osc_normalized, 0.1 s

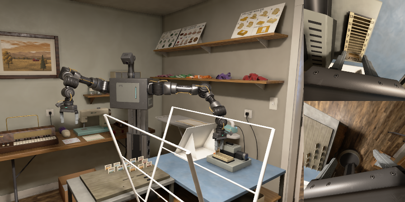R 580 -255 1146, 0 0 -100, 0 -100 0, 110. L 173 767 921, 7 -4 -100, 79 -61 8, 49. Base. Camera 1836 760 1502, -94 -30 -14, -30 95 0

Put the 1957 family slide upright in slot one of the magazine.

[0.000, 0.000, 0.000, 0.000, 0.000, 0.000, -1.00, -0.002, 0.002, -0.009, 0.006, 0.007, 0.000, 0.18, 0.000, 0.000, 0.000]
